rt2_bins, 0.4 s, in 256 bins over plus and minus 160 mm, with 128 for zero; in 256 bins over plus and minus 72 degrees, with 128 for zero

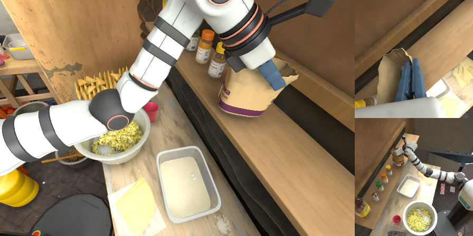R 405 -630 609, 25 -75 -61, -96 -29 -3, 5. Camera 91 -519 775, 64 14 -76, 35 -93 12

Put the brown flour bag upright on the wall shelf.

0 128 127 120 127 129 128 255
